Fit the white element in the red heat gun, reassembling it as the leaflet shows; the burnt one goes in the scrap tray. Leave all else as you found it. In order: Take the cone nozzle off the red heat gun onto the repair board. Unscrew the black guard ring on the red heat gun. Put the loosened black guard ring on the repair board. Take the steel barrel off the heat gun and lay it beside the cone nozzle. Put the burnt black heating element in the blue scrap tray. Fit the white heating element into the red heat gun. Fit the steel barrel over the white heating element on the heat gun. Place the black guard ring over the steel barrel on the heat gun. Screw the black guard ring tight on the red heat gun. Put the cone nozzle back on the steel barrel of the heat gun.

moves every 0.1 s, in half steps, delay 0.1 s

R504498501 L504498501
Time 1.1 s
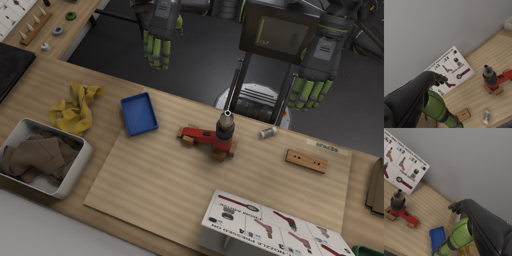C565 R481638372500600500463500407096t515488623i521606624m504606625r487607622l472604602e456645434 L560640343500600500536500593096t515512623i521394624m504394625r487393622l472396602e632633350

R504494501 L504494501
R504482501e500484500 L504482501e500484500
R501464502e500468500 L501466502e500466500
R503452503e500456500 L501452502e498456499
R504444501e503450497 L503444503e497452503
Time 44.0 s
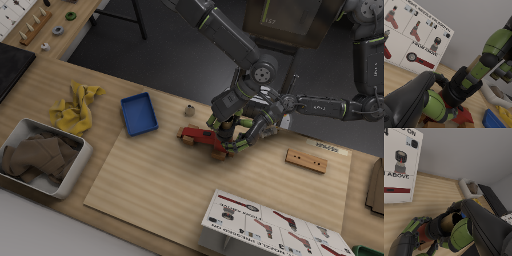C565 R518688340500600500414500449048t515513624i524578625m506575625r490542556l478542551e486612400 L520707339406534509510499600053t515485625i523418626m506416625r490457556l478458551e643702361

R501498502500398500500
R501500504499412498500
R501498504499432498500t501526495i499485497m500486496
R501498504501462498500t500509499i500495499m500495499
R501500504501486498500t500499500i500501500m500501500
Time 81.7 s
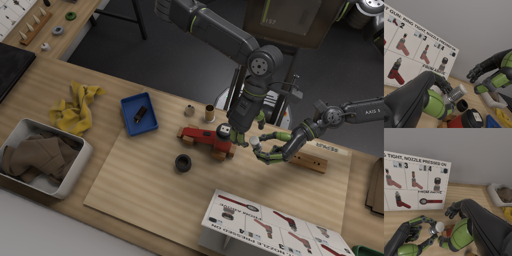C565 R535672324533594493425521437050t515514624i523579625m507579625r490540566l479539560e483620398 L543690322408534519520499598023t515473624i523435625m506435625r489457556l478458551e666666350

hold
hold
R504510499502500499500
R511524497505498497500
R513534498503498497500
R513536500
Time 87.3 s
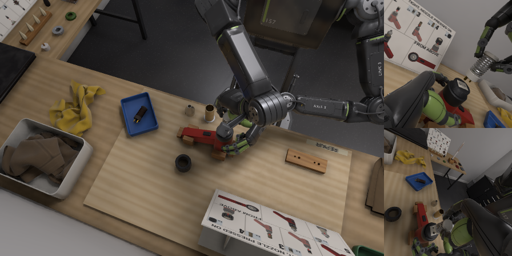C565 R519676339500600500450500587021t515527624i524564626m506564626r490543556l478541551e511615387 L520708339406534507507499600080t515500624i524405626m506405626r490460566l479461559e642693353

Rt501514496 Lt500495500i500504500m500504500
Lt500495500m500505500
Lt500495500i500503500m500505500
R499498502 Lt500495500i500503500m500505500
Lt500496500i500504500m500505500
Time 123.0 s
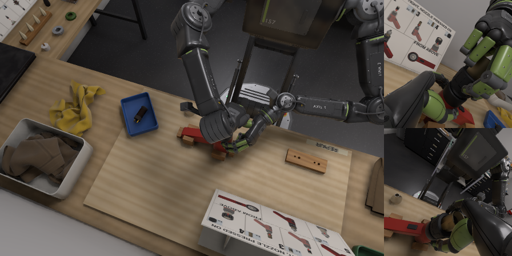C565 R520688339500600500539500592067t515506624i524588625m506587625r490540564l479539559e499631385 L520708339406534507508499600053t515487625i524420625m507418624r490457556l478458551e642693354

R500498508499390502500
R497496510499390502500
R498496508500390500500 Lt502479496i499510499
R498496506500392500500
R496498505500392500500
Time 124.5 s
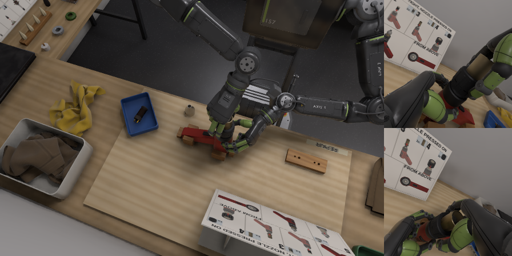C565 R518688340500600500450500414063t515507625i524585626m506585625r490540566l479539559e473614409 L520708339406534507507499600053t516486624i523419625m507418624r490457556l478458551e642693354

R500498500498476499500t500504500i500495500m500495500 Lt500480497
Rt500504500i500495500m500495500
Rt500504500i500495500m500495500
Rt499504500i500501500m500495500
R501498502500500500500t499500500i500499500m500499500
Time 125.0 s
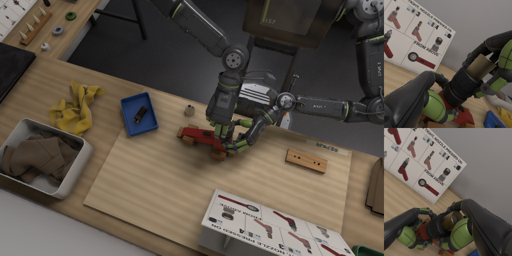C565 R517688339500600499465499406052t515512625i524580626m506578626r490540566l479539559e471615411 L520708339406534507507499600053t516486624i523420625m506418624r490457556l478458551e642693354

Rt500512498i499493499m500494498r500500499l500500499
Rt502525495i499486498m500488496r500500497l500500497
Rt503535492i499482497m499483495
Rr500500497l501501497
Rt503535491i498481497m499482495r500500497l501501498
R501496502l501501498
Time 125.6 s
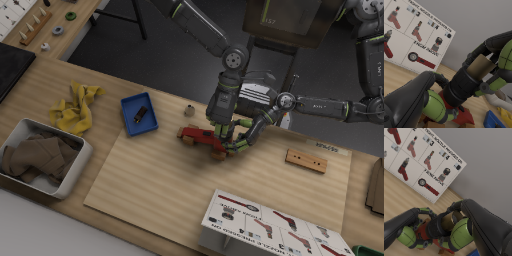C565 R518689340500600499465500406048t515515624i524579625m506575625r491540562l479540555e471615411 L520708339406534507507499600053t516486624i523420625m506418624r490457556l478458551e642693354

Rr500500497l500500498
hold
Rr500501497l500500498
hold
R501498502500504500500
R503498503500526500500r499501499l500501499
R503498505500554500500
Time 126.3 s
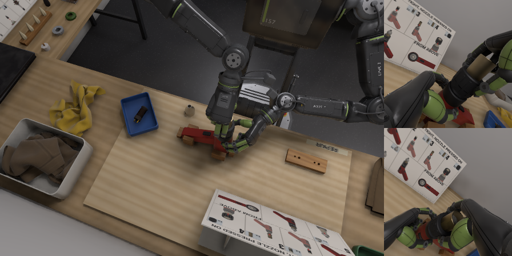C565 R518689340500600499462500408048t515515624i523579626m505575625r491541557l479540552e472615410 L520708339406534507507499600053t516486624i523420625m506418624r490457556l478458551e642693354

R503498505500582500500e563486450
R505498506500602500500r500501499l500501499
R505498506500608500500
R505498506502610501500
R507498504502610501500e572520449
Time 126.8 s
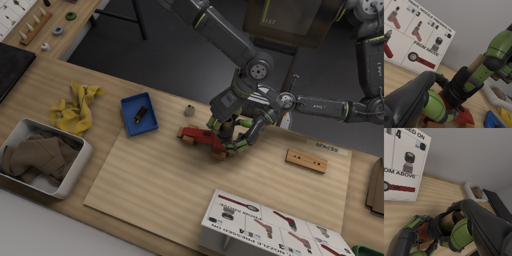C565 R518689340500600499410500457047t515515624i524579626m505575625r490542556l478542551e487613399 L520708339406534507507499600053t516486624i523420625m506418624r490457556l478458551e642693354

R507498504500610500500e564526455
R505498504500608500500e552534461
R504498501500610500500
R504498501500610500500
R504496501500608500500
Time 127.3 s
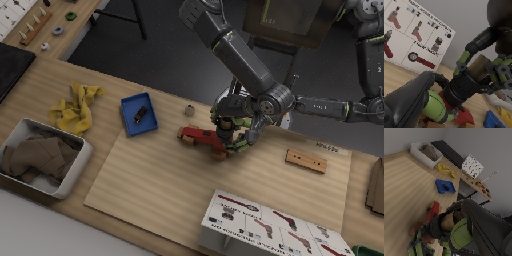C565 R520689340499600500422500563047t515515624i524579626m505575625r490542556l478542551e503623386 L520708339406534507507499600053t515486624i523420625m507418624r490457556l478458551e642693354

R504498501500608500500e520534483
R502498499500608500500
R502498499500608500500
R500498500499608498500
R500498500498608499500
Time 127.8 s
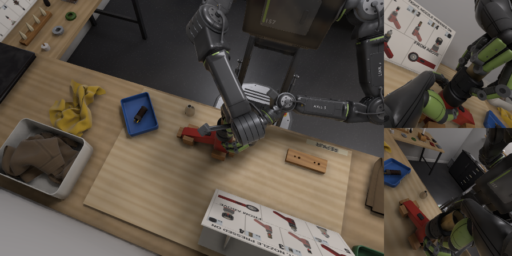C565 R521689339499600500513500599047t515515624i524579626m505575625r490542556l478542551e501631384 L520708339406534507507499600053t515486624i523420625m507418624r490457556l478458551e642693354

R498498501500606500500
R499498502501590498500
R499498502501570498500t502527494i498485497m501488496r500501500
R501498504500540500500t501510499i499495499m500496499
R501498504500514500500t500499500i500502500m500501500r500499500
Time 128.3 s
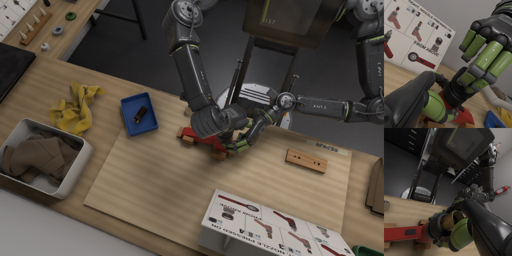C565 R520689338500600500581500559048t515514624i524578626m506574625r490542556l478542551e486629392 L520708339406534507507499600053t515486624i523420625m507418624r490457556l478458551e642693354

Rt501498500i500504500m499504500r500499500
Rt501496500i500506500m500506500
Rt501491500i500510500m500512500r500499504l500498503
Ri500506500l500499503
Rt500497500m501506500r500499507l501498505
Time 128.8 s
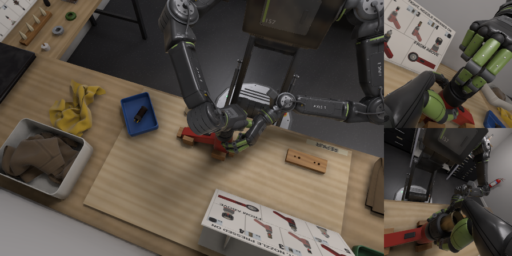C565 R520689339500600501582500557065t515506625i524587626m505584625r490541558l478541552e486629392 L520708339406534507507499600053t515486624i523420625m507418624r490457556l478458551e642693354

R499498502500496500500t500501500l500499502
R501498502500472500500t500503500r500500504l500500502
R503498505500446500500l501499503
R505498506500418500500r500500502
R502498507500400500500l501499503
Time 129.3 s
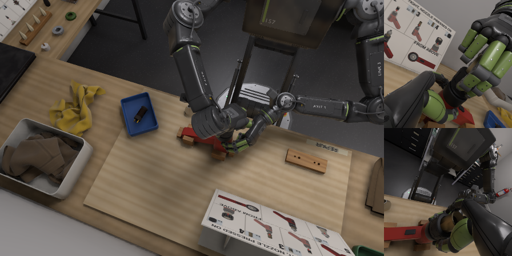C565 R520689339500600501569499573067t515506625i524588626m506587625r490540564l478540556e490631389 L520708339406534507507499600053t515486624i523420625m507418624r490457556l478458551e642693354

R504498507499392502500l500500502e571498474
R500498506499392502500e560476489
R498496508499392502500
R495496509500392500500e507478504
R496498507500390500500e489480509
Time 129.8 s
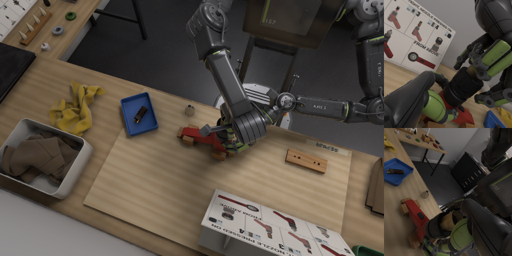C565 R520689340500600500469500595067t515506625i524588626m506587625r490540566l479539560e505626385 L520708339406534507507499600053t516486624i523420625m507418624r490457556l478458551e642693354

R496498507500392500500e483470514
R496498505499392502500e477460522
R494496505499392502500
R493496504500392500500
R493498502500392500500
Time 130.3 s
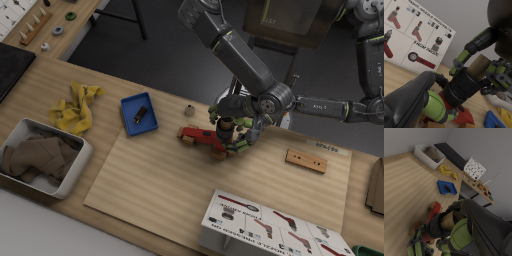C565 R519689340499600500403499522067t515506625i524588626m506587625r490540566l479539560e496617391 L520708339406534507507499600053t516486624i523420625m507418624r490457556l478458551e642693354

R496498501500392500500e433488542
R498496501500392500500
R498496501500394500500
R498498501500396500500t500504500i500495500m500495500
R498500499500410500500
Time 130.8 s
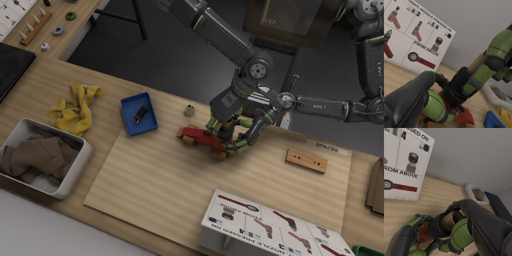C565 R518688340500600500430500429066t516506625i524588625m506587625r490540566l479539560e477615405 L520708339406534507507499600053t516486624i523420625m507418624r490457556l478458551e642693354

R498498499500432500500t499504500m500495500
R498498501501462498500t499504500i500495500m500495500
R499498502499486498500t500504500i500495500m500495500
Rt500504500i500499500m500495500
Rt500504500i500501500m500498500
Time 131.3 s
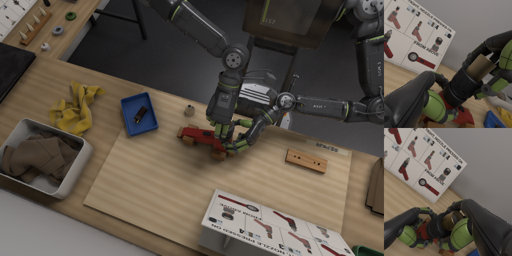C565 R518688340500600499466500406053t515512625i524581626m506579625r490540566l479539560e469618411 L520708339406534507508499600053t515486624i523420625m507418624r490457556l478458551e642693354

Rt500506499i500496499m500497499
Rt501519497i499489498m500491497r500500498l500500498
Rt503531493i499482497m500484495r500500497
Rt503533492i499482497m500483495l501500497
R501498502500504500500t503534491i498480497m499482495r500500497
R501498502500528500500r500500497l501501497e525488480
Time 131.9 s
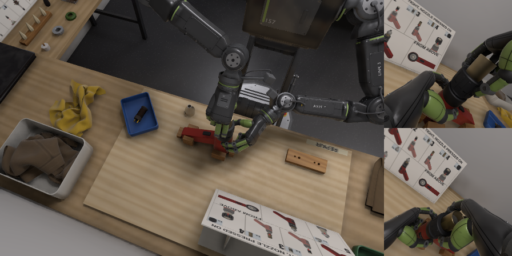C565 R518689340501600499464500407048t514515624i524580625m506577625r491540562l479539557e470618411 L520708339406534507507499600053t515486624i523420625m507418624r490457556l478458551e642693354

R503498503500556500500
R503498505502582501500t504534491r500500497l500500498 Li501510499m499511498
R503498505502598501500l500500498
R503498505499608502500r499501497l500500498
R505498506499610502500e578508444
